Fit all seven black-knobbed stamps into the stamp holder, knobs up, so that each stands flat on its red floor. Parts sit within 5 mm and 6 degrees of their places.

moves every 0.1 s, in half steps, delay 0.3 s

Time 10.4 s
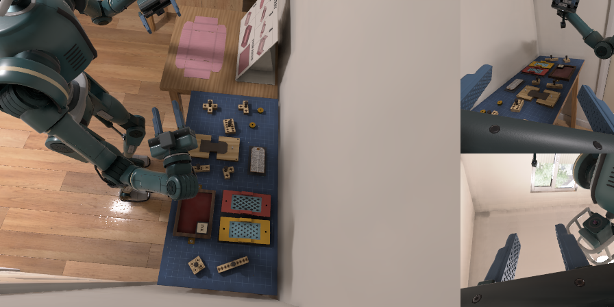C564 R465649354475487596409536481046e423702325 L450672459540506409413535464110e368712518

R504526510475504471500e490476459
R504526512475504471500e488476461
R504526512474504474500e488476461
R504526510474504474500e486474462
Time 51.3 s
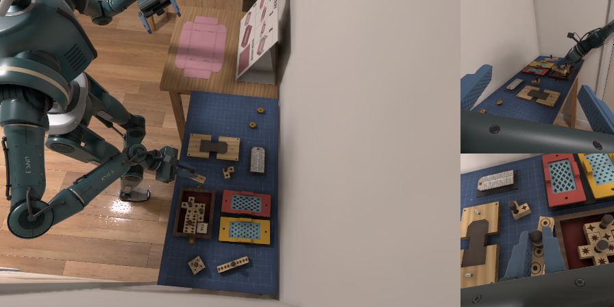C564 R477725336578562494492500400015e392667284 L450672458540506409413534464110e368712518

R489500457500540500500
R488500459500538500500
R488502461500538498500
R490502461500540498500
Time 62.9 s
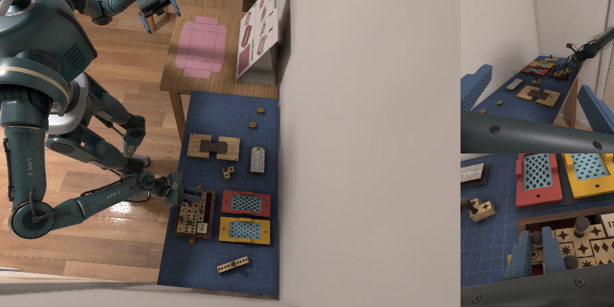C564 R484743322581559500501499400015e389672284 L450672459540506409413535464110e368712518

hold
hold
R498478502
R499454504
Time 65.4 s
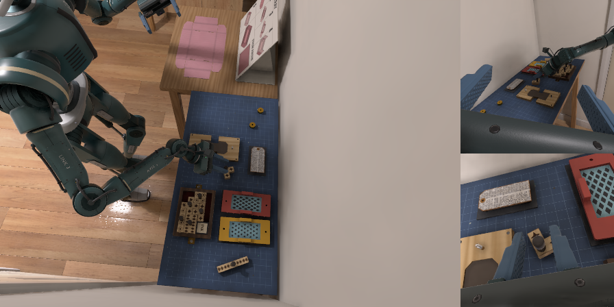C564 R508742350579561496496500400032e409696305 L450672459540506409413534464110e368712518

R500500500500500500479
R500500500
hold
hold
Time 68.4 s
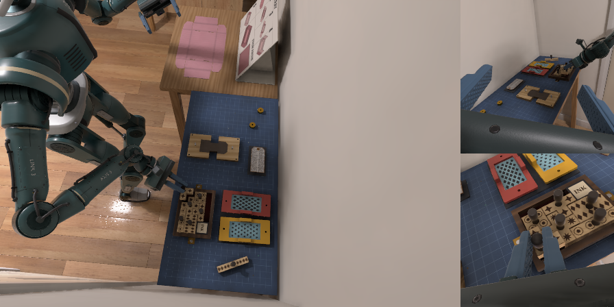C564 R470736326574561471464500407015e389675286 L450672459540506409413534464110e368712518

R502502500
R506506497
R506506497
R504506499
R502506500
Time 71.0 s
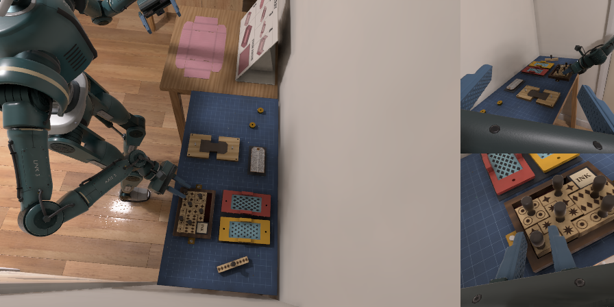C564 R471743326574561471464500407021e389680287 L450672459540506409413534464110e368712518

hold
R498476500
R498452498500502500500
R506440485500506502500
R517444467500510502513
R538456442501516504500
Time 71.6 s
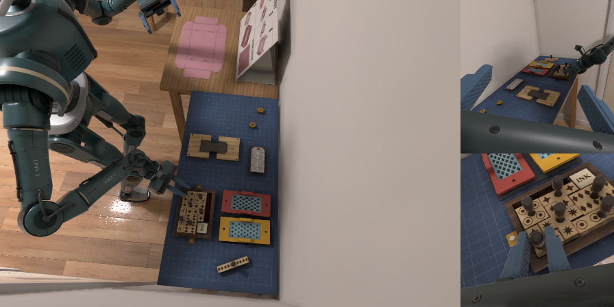C564 R471740326574561471464500407021e389677286 L450672458540506409413534464110e368712518

R553474425503520504523
R560484416505524503500
R562484414503526504500
R562490416503524504500
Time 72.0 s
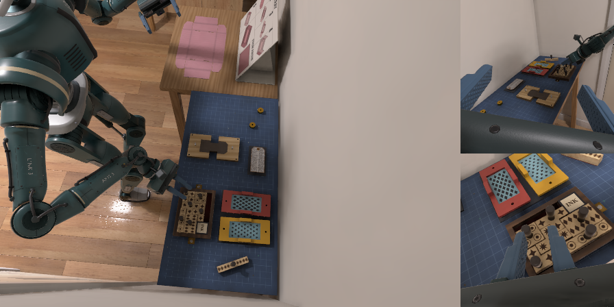C564 R476729317570562465456499410037e391670284 L450672459540506409413535464110e368712518

R562498416503524504500
R562506416505524503500
R562510414505524503500
R558514414503524504500
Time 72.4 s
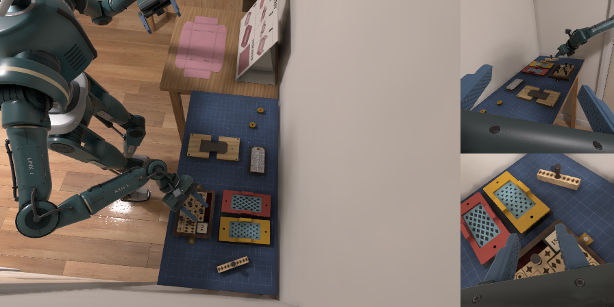C564 R489727299561565455441500420046e396674286 L450672459540506409413534464110e368712518

R554518417503524504500
R552522419503522504500
R549526422502518502500
R538526442500512502500
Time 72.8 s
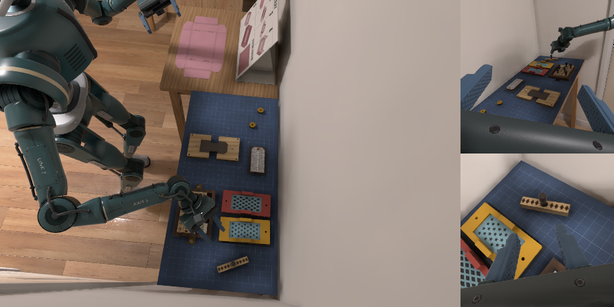C564 R502729281550569447427500432046e405681293 L450672459540506409413534464110e368712518

R523524464
R512514484
hold
hold
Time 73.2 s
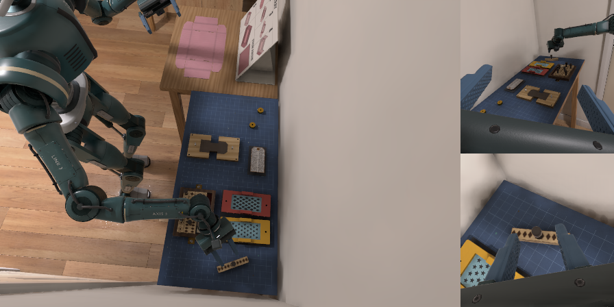C564 R512734267542571443420500441046e416684301 L450672458540506409413534464110e368712518

hold
R503520493500502498493
R508540489500502498486
R509544493
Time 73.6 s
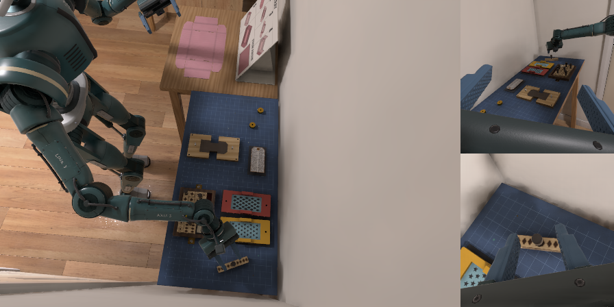C564 R513735266542570443420500440046e417684301 L450672459540506409413534464110e368712518

R505534495
R500520498498500500500
hold
hold
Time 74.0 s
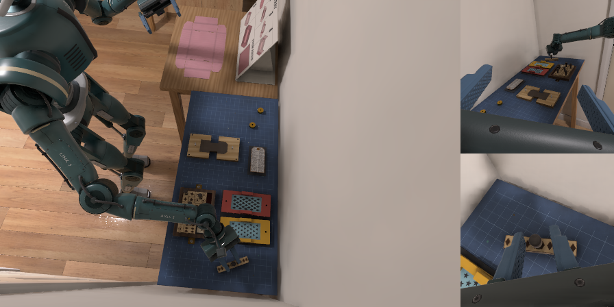C564 R514743264542570442419501441032e420687305 L450672459540506409413534464110e368712518

R500500500500500500478
hold
hold
hold
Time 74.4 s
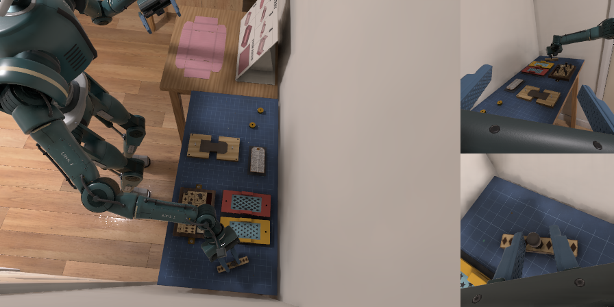C564 R514744264542570442419500441031e420687306 L450672459540506409413534464110e368712518

hold
hold
R500500500500500500495
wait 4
R500478500
R498452500500498500500
R497432509500494500500
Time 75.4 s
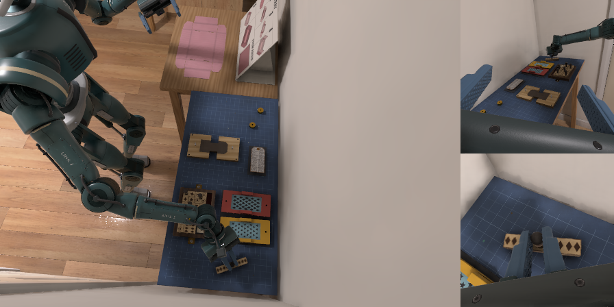C564 R514744264542570442419500441015e420687306 L450672459540506409413534464110e368712518

R493430521500486500500
R488444538500476500500
R481466549500466500500
R478482556502462500500
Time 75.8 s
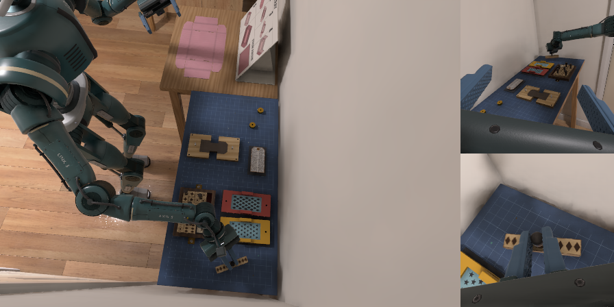C564 R513732266545569444422500437015e415683299 L450672459540506409413534464110e368712518

R479490558502460502500
R479494560500460502500
R479496558500460500500
R477496558502462500500
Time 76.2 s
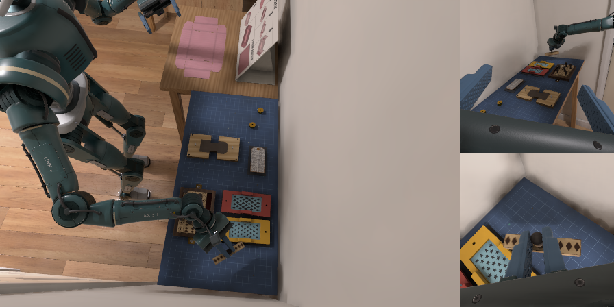C564 R509727275556569455438500422015e404677291 L450672458540506409413534464110e368712518

R477498558502462500500
R479502560500460500500
R479504558500462500500
R477504558500462500500
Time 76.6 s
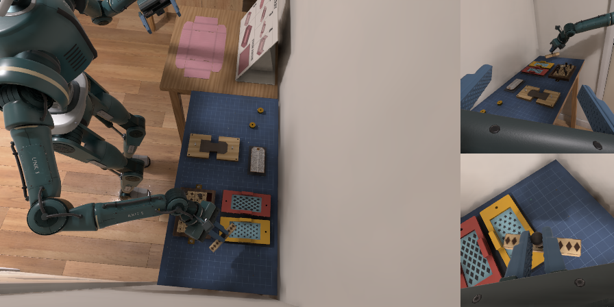C564 R504726288567570473463500407015e397670286 L450672458540506409413534464110e368712518

R477504558500462500500
R477506558500460500500
R476508556502460500500
R478526554502464502500
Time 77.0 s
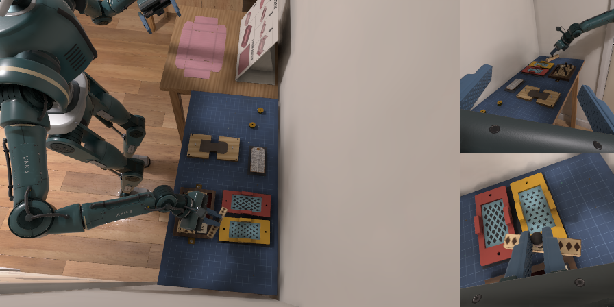C564 R499727299571570492490500401015e393664283 L450672459540506409413534464110e368712518

R481544547500470500500
R487548532500482500500
R492540515
R497522505500498500500
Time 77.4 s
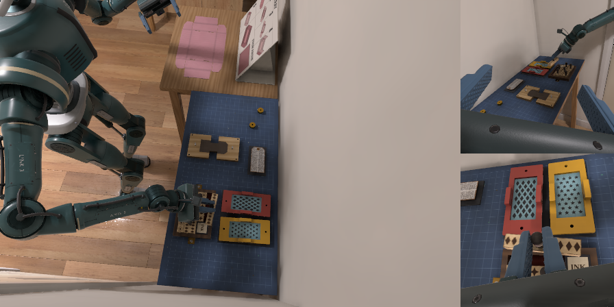C564 R494731311570570513517501401015e392663283 L450672459540506409413535464110e368712518

R500508500
hold
hold
R498500500
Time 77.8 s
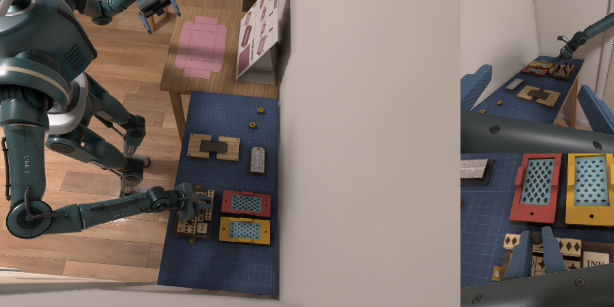C564 R493737314570570516523500403015e392666283 L450672459540506409413534464110e368712518

R496500501
R496500501
R498502500
R500504500
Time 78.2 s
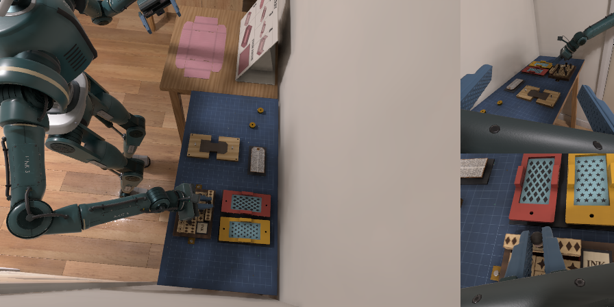C564 R493738314570570516522500403015e392665283 L450672459540506409413534464110e368712518

R500506500
R498506500
R496504501
R496504501
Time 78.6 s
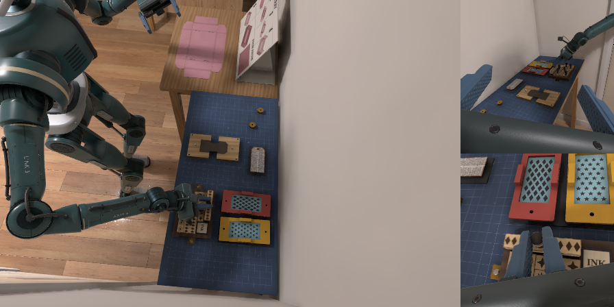C564 R492738314570570516523500403015e392666283 L450672459540506409413534464110e368712518

R498504498
R495504497
R493504495
R495504497
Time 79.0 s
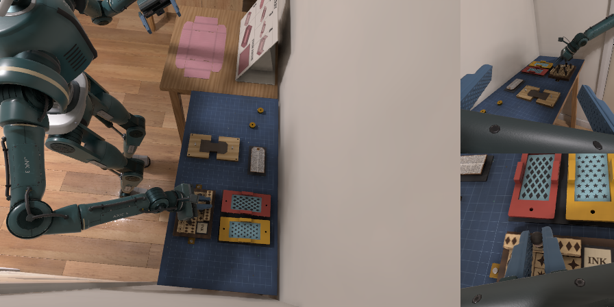C564 R492739314570570516522500403015e392666283 L450672459540506409413534464110e368712518

R498508498
R502510500
R502512500
R502512500
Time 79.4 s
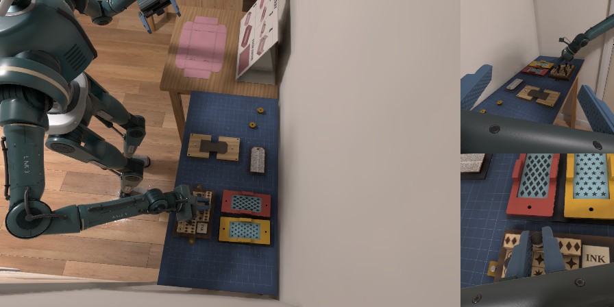C564 R491740313570570516523500403015e392666283 L450672459540506409413534464110e368712518

R502512500
hold
hold
hold
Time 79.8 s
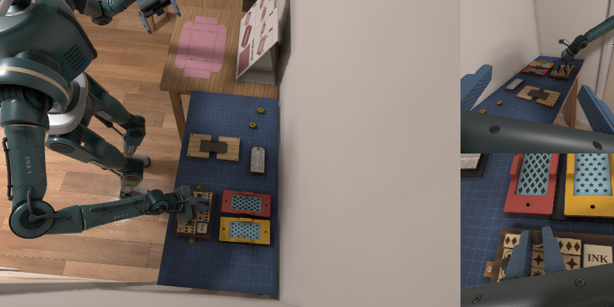C564 R491743313570570516522500403015e392668284 L450672459540506409413534464110e368712518

R502502500500500500514
R502502500500500500506
hold
hold
hold
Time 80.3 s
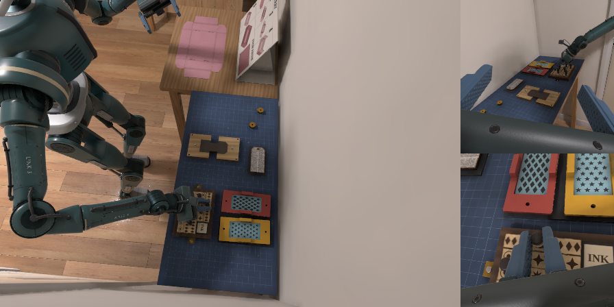C564 R491743313570570516522500403021e392668284 L450672459540506409413534464110e368712518

hold
R498480500
R496458499
R493438495
R490432489500500500513
R480430475
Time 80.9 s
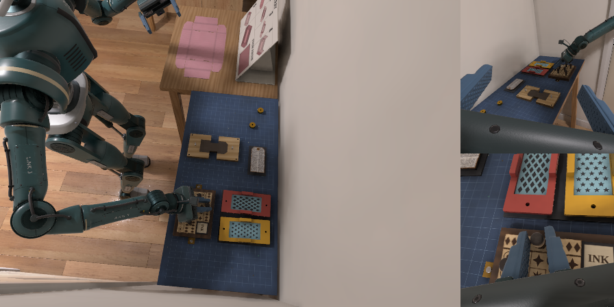C564 R491740313570570516522500403021e392665283 L450672458540506409413534464110e368712518

R472430462500500500525
R467434457
R467440459
R474454465
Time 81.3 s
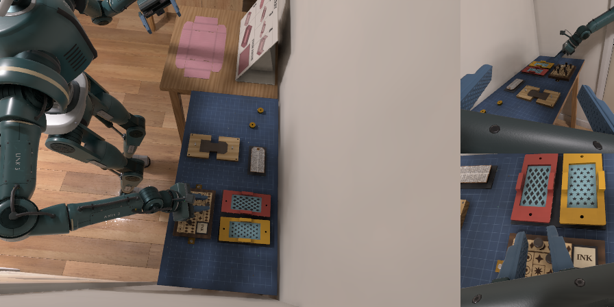C564 R488726309570570516522500403035e387650281 L450672459540506409413534464110e368712518

R484468476
R494484487
hold
hold
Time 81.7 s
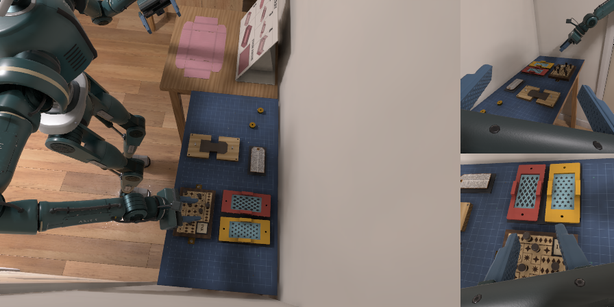C564 R482714301570569516522500403046e383635282 L450672459540506409413535464110e368712518

hold
hold
hold
hold
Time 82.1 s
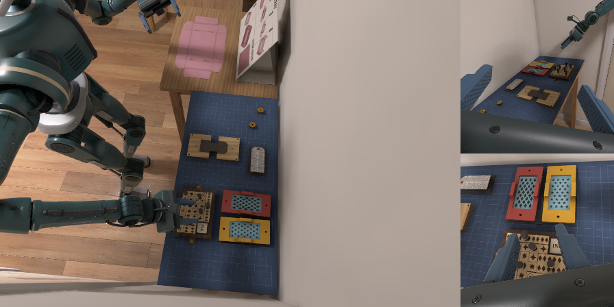C564 R482713300570570516522500403046e382634282 L450672459540506409413534464110e368712518

hold
hold
hold
hold
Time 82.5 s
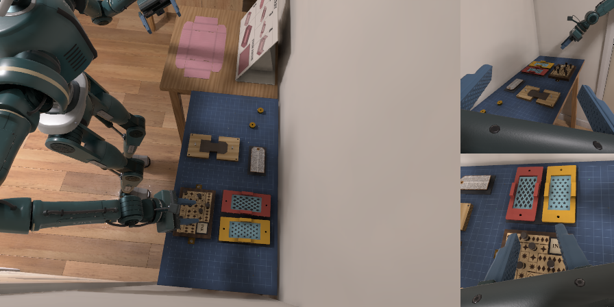C564 R482713300570570516522500403046e382634282 L450672459540506409413534464110e368712518

hold
hold
hold
hold
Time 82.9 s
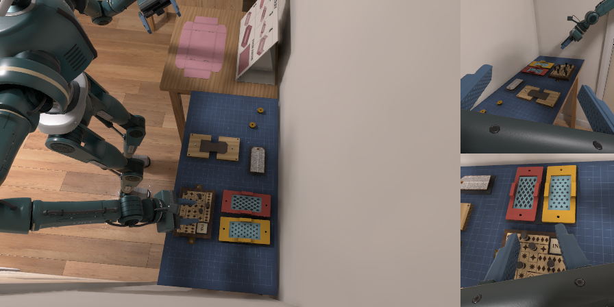C564 R482713300570570516522500403046e382634282 L450672459540506409413534464110e368712518

done
